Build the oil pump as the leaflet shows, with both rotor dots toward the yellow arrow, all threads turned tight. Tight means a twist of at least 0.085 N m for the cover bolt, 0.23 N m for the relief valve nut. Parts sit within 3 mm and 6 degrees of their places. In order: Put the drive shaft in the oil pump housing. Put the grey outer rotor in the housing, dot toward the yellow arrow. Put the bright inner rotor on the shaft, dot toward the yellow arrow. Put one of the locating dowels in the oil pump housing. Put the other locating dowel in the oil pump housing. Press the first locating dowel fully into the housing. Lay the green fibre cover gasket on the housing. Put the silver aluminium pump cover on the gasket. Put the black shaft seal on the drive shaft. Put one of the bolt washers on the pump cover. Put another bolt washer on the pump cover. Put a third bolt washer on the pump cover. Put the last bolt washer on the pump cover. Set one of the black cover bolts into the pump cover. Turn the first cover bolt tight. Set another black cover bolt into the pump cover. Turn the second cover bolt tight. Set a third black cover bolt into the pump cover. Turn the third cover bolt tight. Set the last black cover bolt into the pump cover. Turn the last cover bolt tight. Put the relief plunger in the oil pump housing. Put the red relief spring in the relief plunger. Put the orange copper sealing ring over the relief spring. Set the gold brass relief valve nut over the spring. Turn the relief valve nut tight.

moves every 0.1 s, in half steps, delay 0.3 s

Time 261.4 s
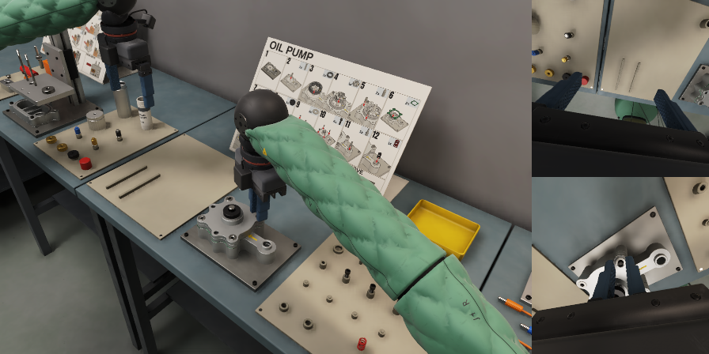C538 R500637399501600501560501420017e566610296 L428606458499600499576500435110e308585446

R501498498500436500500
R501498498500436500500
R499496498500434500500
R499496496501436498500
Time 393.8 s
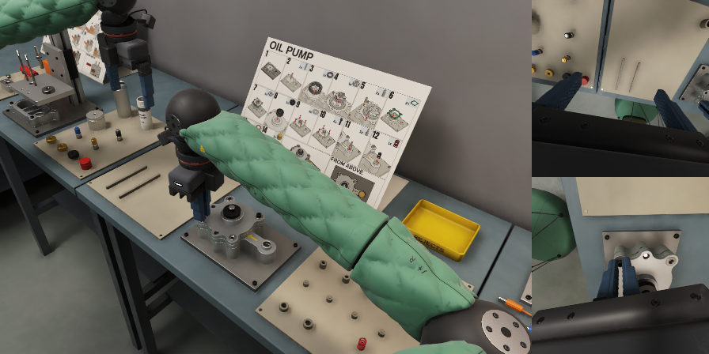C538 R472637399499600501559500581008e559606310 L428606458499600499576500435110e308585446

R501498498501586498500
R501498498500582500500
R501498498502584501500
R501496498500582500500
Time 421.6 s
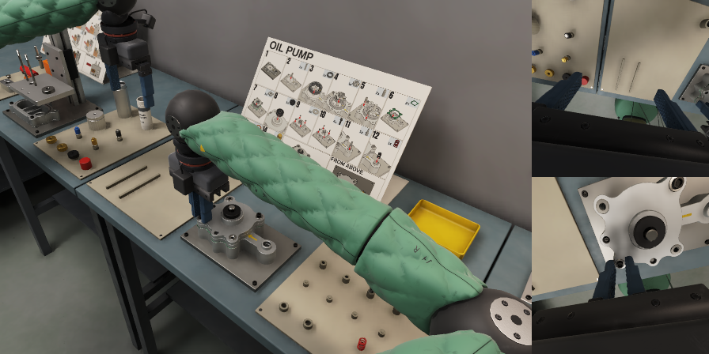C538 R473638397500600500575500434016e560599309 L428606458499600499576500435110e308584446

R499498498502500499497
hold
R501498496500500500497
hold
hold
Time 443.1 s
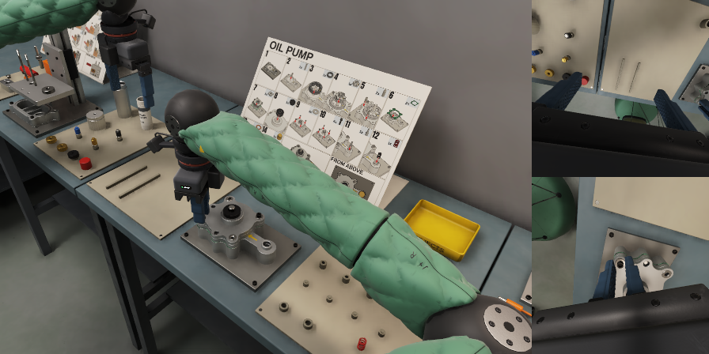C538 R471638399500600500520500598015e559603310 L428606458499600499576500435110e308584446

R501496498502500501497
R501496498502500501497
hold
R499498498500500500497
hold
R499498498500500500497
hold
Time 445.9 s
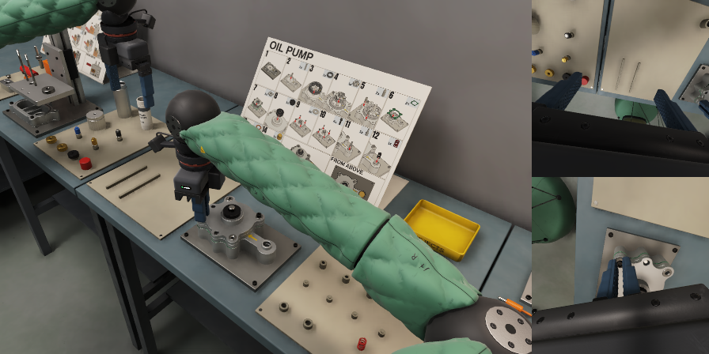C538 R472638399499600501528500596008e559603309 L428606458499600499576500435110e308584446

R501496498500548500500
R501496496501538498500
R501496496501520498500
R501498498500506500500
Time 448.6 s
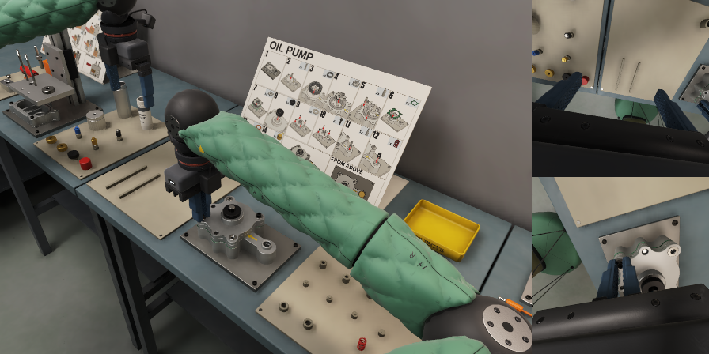C538 R472638399500600500566500575009e559603310 L428606458499600499576500435110e308584446

R501498498502504501500
R501498498500506500500
R501498498500506500500
hold
R501496498500504500500
hold
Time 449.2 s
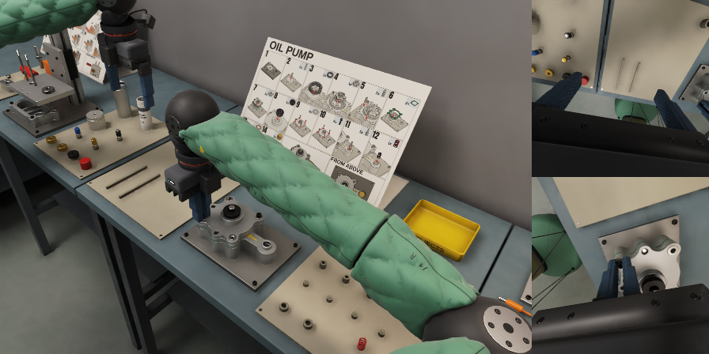C538 R472638399500600500568500573009e559604310 L428606458499600499576500435110e308584446

hold
R501496498502502499500
hold
R501496498500504500500
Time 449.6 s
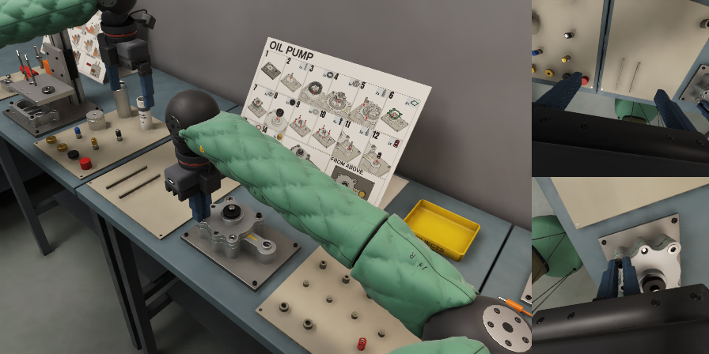C538 R472638399500600500569500572009e559604310 L428607458499600499576500435110e308584446

R501496498500506500500e499486502
R501496498500506500500e502474499
R501496498500506500500e502472499
Re501486502
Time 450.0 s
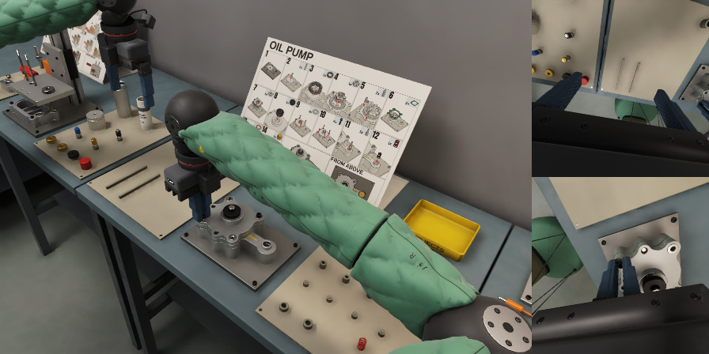C538 R472638399500600500571500571009e559602310 L428606458499600499576500435110e308584446

Le510510503
R501496498501502498500
hold
R501496498502502501500
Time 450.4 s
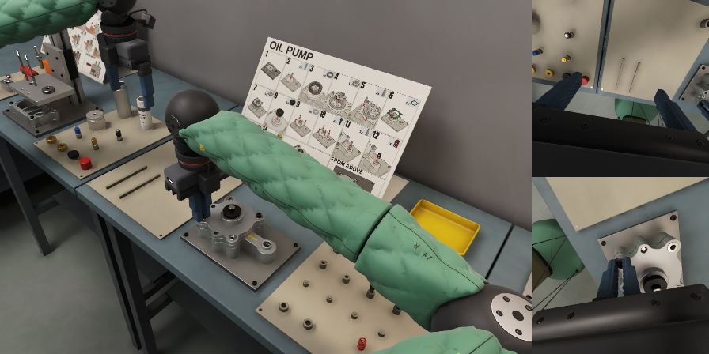C538 R472638399500600500572500569009e559598309 L428607458499600499576500435110e308585446

R501496498502502501500
R501498498500504500500
R501498498500506500500
hold
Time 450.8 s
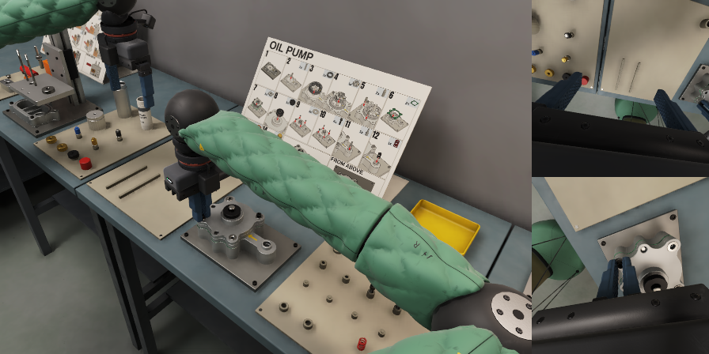C538 R472638399500600501573500568009e560597309 L428606458499600499576500435110e308584446

hold
R501498498501502498500
hold
R501498498500502500500
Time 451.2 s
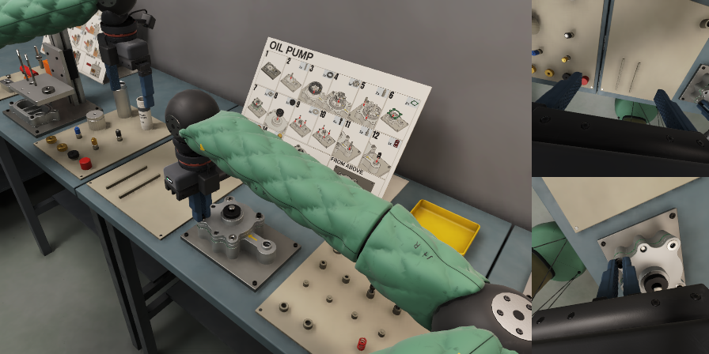C538 R472638399500600500575500566009e560597309 L428606458499600499576500435110e308584446

R501498498502502501500
R501498498502504501500
R501498496500506500500
hold
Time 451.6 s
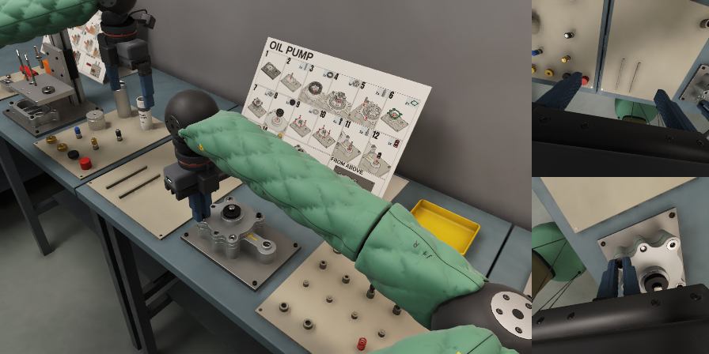C538 R472638399500600500575500566009e560597309 L428606458499600499576500435110e308584446

hold
hold
R501498498500502500500
hold
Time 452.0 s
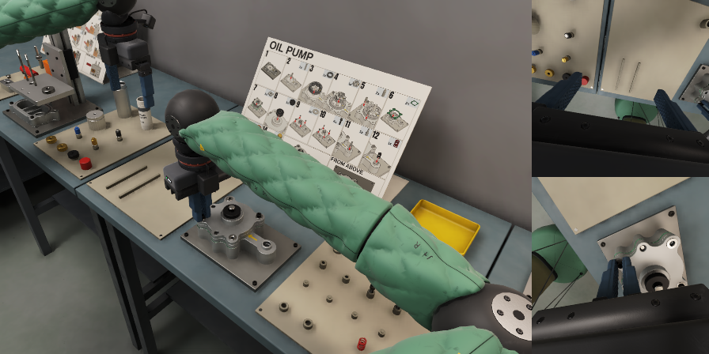C538 R472638399500600500577500564009e560597309 L428607458499600499576500435110e308584446

R501498496501504498500
R501496496
R501496496500504500500
R501496498500506500500
R499496498500506500500
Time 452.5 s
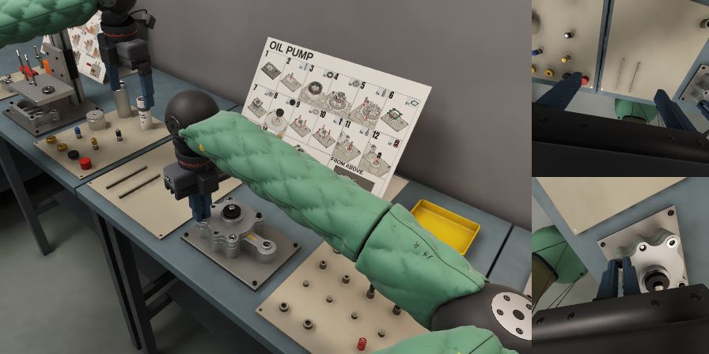C538 R472638399500600501578499562009e560597309 L428606458499600499576500435110e308584446

hold
hold
hold
hold
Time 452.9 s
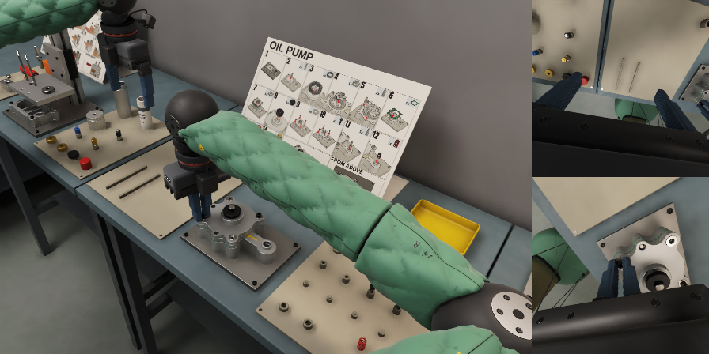C538 R472638399500600500580500560009e559597309 L428606458499600499576500435110e308584446

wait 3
R499494498502508501500
R499494498502516501500
R499494498500520500500
R499494498500520500500
R499494498500520500500
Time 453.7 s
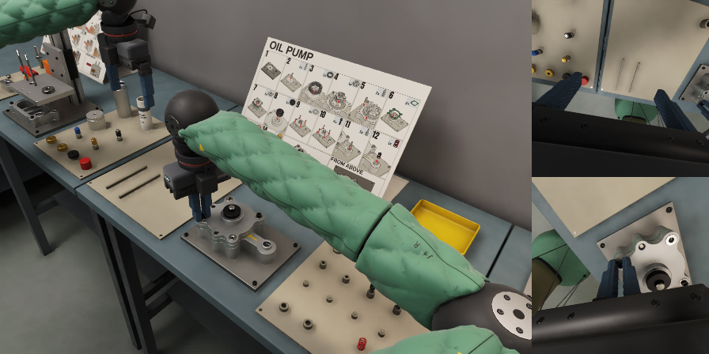C538 R472638399500600501583499556009e560597309 L428607458499600499576500435110e308584446

R499494498500520500500
R499496498500520500500
R499496498500520500500
R499496496502520501500
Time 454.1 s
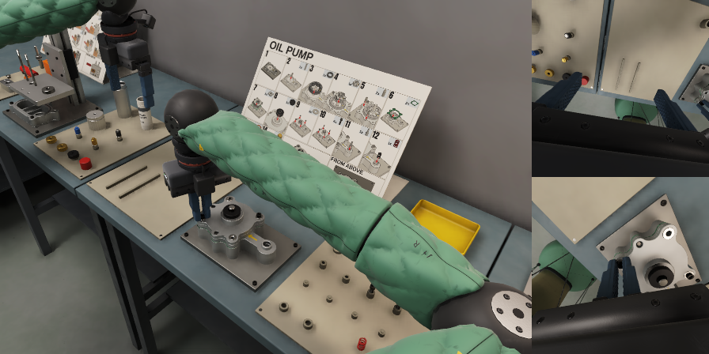C538 R472638399501600500590499544008e559597309 L428606458499600499576500435110e308584446

R499496496501520502500
R499496496499520502500
R499496496498520499500
R499496496500520500500
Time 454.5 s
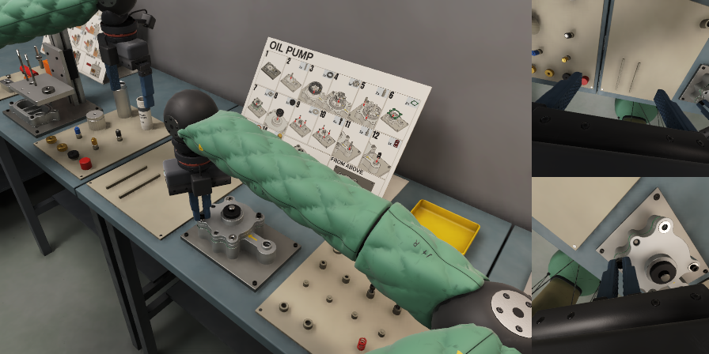C538 R472638399500600501595499531008e560597309 L428607458499600499576500435110e308584446

R499496496500520500500
R499496496499520502500
R499496498500520500500
R499496498500516500500
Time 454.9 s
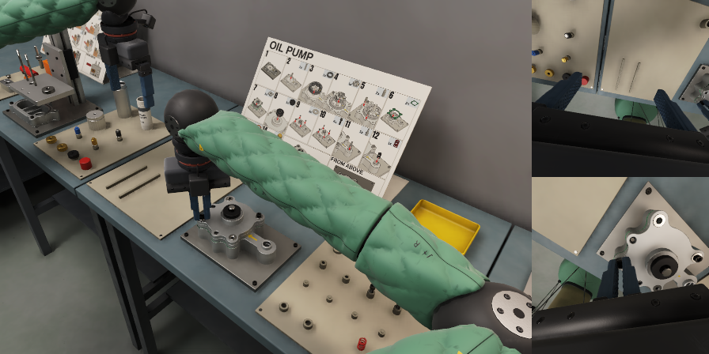C538 R472638399501600501599499517008e560597309 L428606458499600499576500435110e308584446

R499496498500510500500
R499496498499508502500
R497496495499508502500
R497496495500508500500
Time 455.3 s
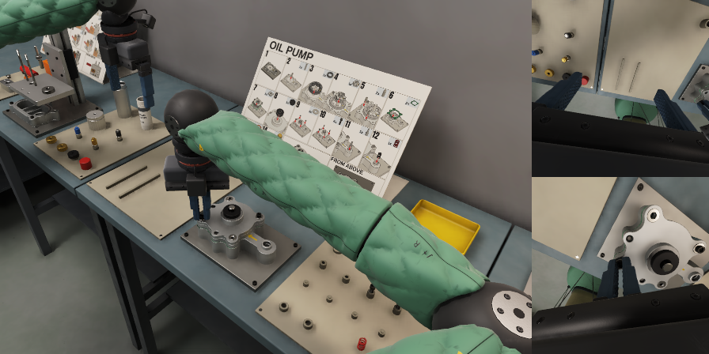C538 R473638399501600501600499507008e559597309 L428606458499600499576500435110e308584446

R497496495500506500500
R497496497500506500500
R497496497499508502500
R497496497499508502500
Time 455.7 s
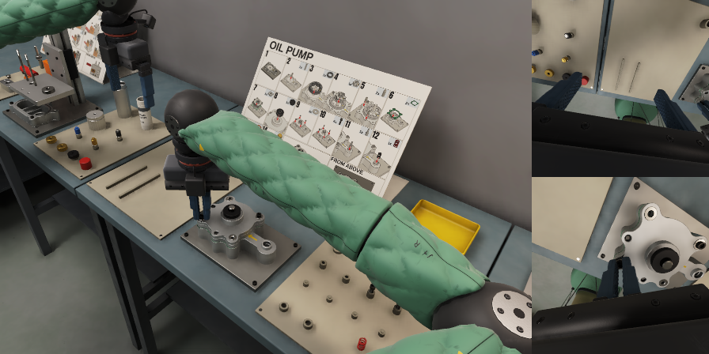C538 R473638399501600501600499502008e559597309 L428607458499600499576500435110e308584446

R497496497499506502500
R497496497500506500500
R497496497500508500500
R497496495502508501500
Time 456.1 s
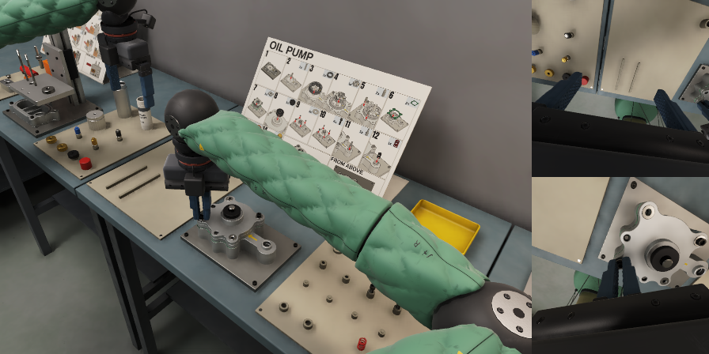C538 R473638399501600500600499497008e559597309 L428606458499600499576500435110e308584446

R497496495501508502500
R497496495499506502500
R497496495499506502500
R497496497499508502500
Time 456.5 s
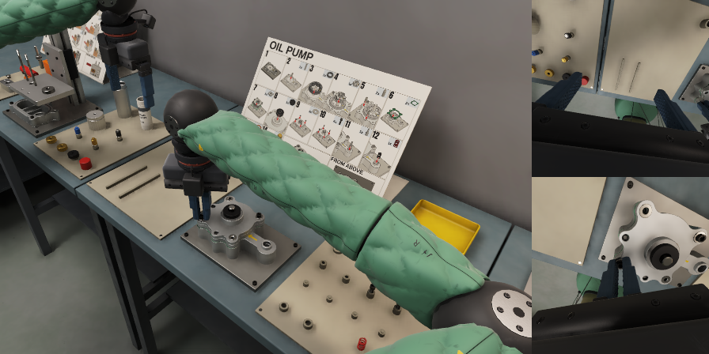C538 R473638399501600501600499492008e560597309 L428607458499600499576500435110e308584446

R497496495499508502500
R497496495500512500500
R497496495500516500500
R497496497499514502500
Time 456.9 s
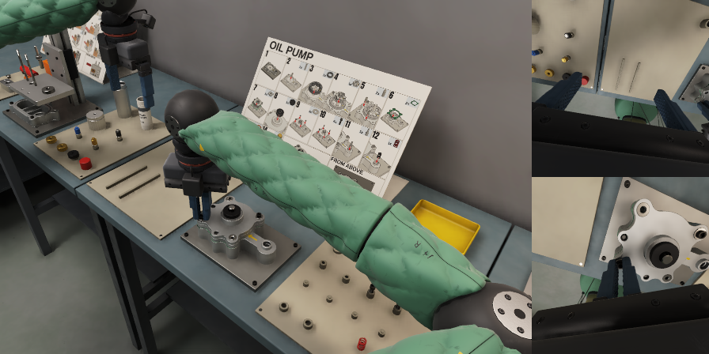C538 R473638398501600501599500488008e560597309 L428606458499600499576500435110e308584446

R497496497499510502500
R497496497499508502500
R497496497500508500500
R497496497500508500500
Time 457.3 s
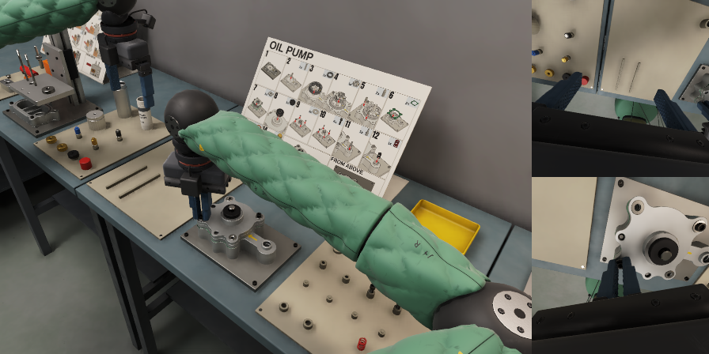C538 R473638398501600501598499479009e560597309 L428606458499600499576500435110e308584446

R497496497500508500500
R497496497499508502500
R497496497499508502500
R497496497501506502500
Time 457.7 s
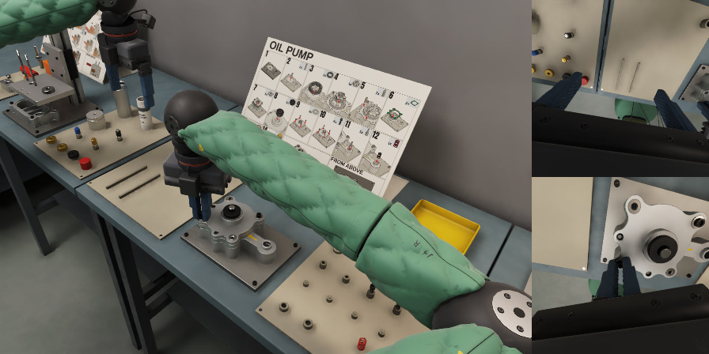C538 R473638398501600500597499474008e559597309 L428606458499600499576500435110e308584446

R497496497502506501500
R497496497499508502500
R497496497499508502500
R497496497499512502500
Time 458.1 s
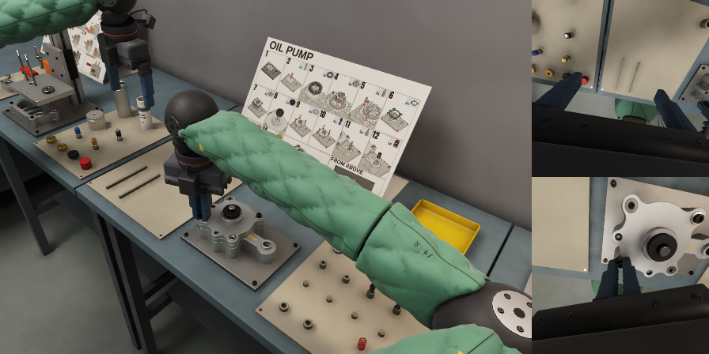C538 R473638398501600501595499470009e560597309 L428606458499600499576500435110e308584446

R497496497502516501500
R497496497500514500500
R497496497499510502500
R497496497499508502500
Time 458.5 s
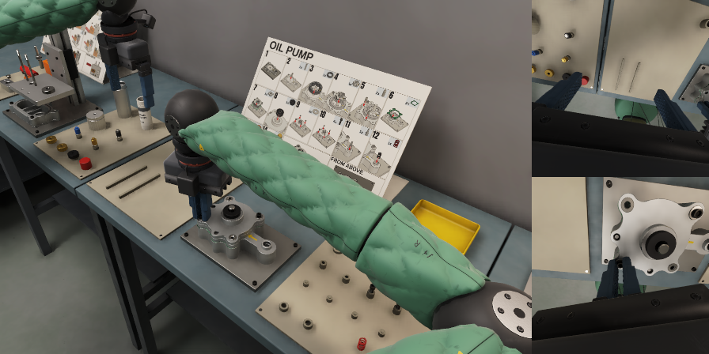C538 R473638398501600500593499463009e559597309 L428606458499600499576500435110e308584446

R497496497501508502500
R497496497502508501500
R497496497500508500500
R497496497499512502500
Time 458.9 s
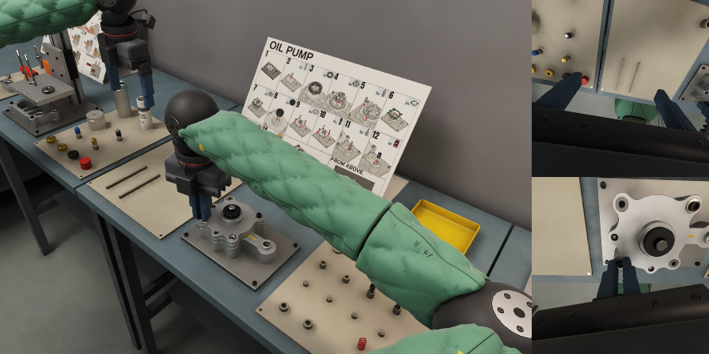C538 R473638398501600500590499457009e560597309 L428606458499600499576500435110e308584446

R496496499499516502500
R496496499501518502500
R496496499502520501500
R497496497502520501500
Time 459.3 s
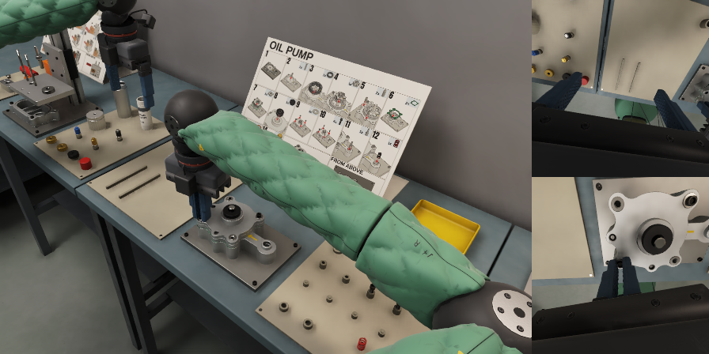C538 R473638398501600500586499450009e559597309 L428606458499600499576500435110e308584446

R497496497500520500500
R497496497499520502500
R498496499499520502500
R498496499501520502500
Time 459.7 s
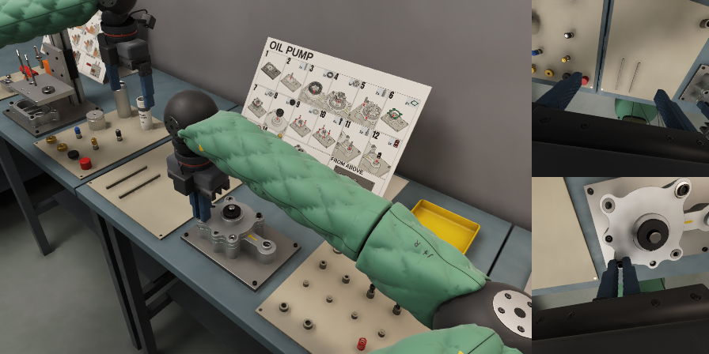C538 R473638398501600500579499438009e559596309 L428606458499600499576500435110e308584446

R498496499502520501500
R498496499502520501500
R496496499500520500500
R496496499499520502500
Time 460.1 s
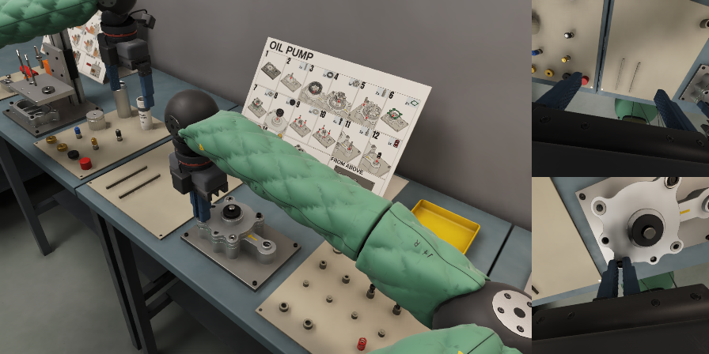C538 R473638397501600500569499428008e559597309 L428606458499600499576500435110e308584446

R496496499501520502500
R498496499501520502500
R498496499502518501500
R498496499502514501500
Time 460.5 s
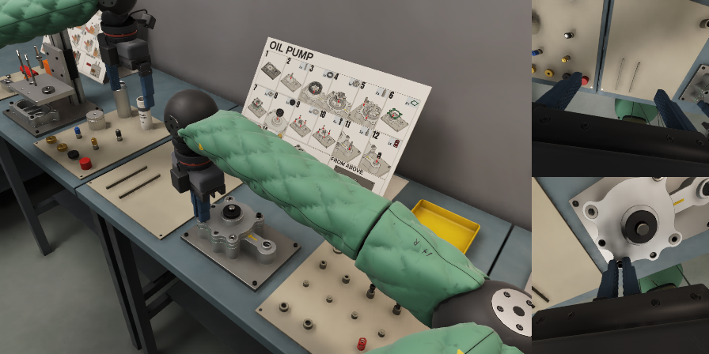C538 R473638397501600500558499419008e559597309 L428607458499600499576500435110e308584446

R498496499502510501500
R498496499501508502500
R498496499501508502500
R498496499502508501500
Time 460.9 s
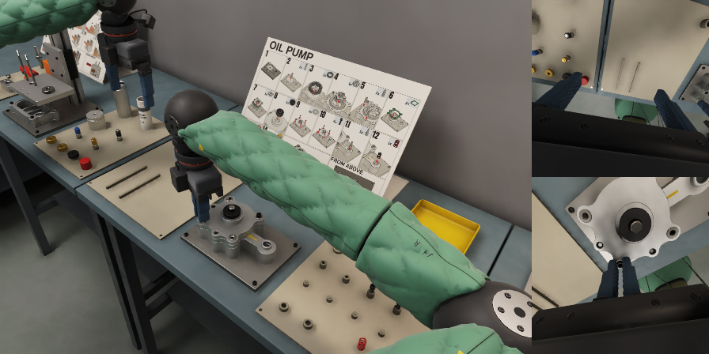C538 R473638397501600500550499413008e559596309 L428606458499600499576500435110e308584446

R498496499500508500500
R498496499500508500500
R498496499502506501500
R498496499502506501500
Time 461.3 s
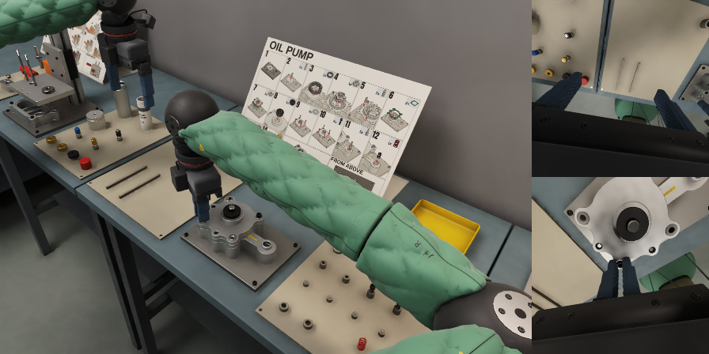C538 R473638397501600500546499411008e559596309 L428606458499600499576500435110e308584446

R498496499501508502500
R498496499501508502500
R498496499502508501500
R498496499500512500500
